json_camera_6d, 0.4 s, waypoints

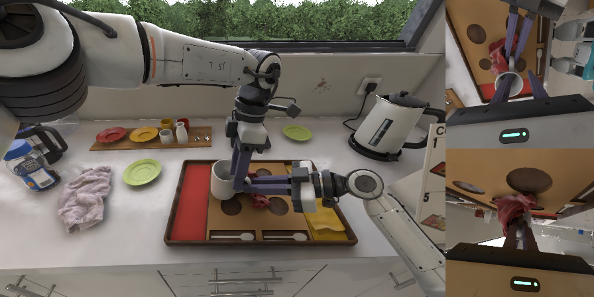R 73 105 495, -89 11 45, -30 61 -73, 14. L 35 75 452, -12 85 52, 8 53 -84, 44. Base. Head -3 39. Camera 468, 0 -78 -63
{"right": {"position": [0.073, 0.105, 0.495], "rotation": [0.354, 0.787, 0.505, -0.302, 0.608, -0.734], "gripper": 0.014}, "left": {"position": [0.035, 0.075, 0.452], "rotation": [0.989, 0.063, 0.131, 0.078, 0.529, -0.845], "gripper": 0.044}, "base": [0.000, 0.000, 0.000], "head": [-0.053, 0.680]}

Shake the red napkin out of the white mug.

{"right": {"position": [0.074, 0.102, 0.503], "rotation": [0.359, 0.799, 0.482, -0.335, 0.592, -0.733], "gripper": 0.000}, "left": {"position": [0.040, 0.077, 0.442], "rotation": [0.991, 0.068, 0.114, 0.064, 0.506, -0.860], "gripper": 0.042}, "base": [0.000, 0.000, 0.000], "head": [-0.054, 0.680]}
